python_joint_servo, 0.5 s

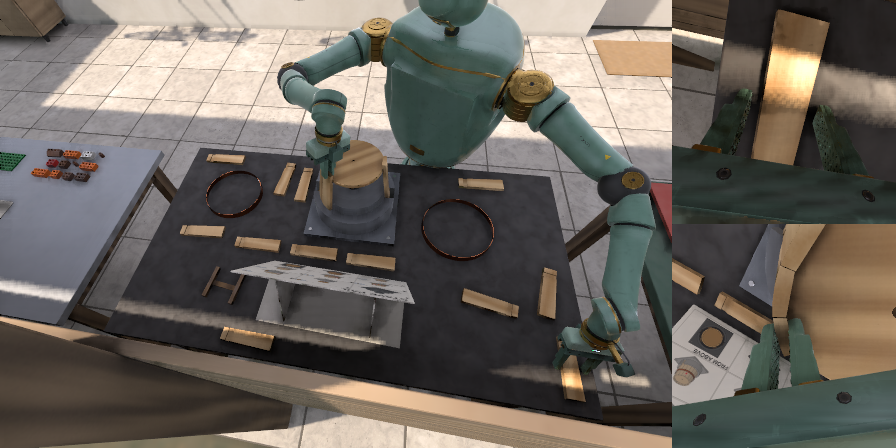R joints 97 22 -71 95 133 -138 -134, 524 -88 240, 12 -3 -99, -96 25 -12, 11. L joints 77 73 -92 54 -100 52 -2, 500 692 16, 33 18 -93, 49 -87 0, 56. Torso joints 268. Base. Camera 946 356 943, -37 -38 -85, -64 76 -6
right.servo_j([1.692, 0.384, -1.232, 1.654, 2.318, -2.400, -2.336])
right.gripper.move(0.011)
left.servo_j([1.346, 1.280, -1.597, 0.950, -1.737, 0.913, -0.040])
left.gripper.move(0.056)
torso.move(0.268)
base.move(0.000, 0.000, 0.000)

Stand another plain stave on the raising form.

right.servo_j([1.708, 0.383, -1.240, 1.645, 2.340, -2.404, -2.334])
right.gripper.move(0.023)
left.servo_j([1.357, 1.289, -1.597, 0.962, -1.748, 0.926, -0.038])
left.gripper.move(0.029)
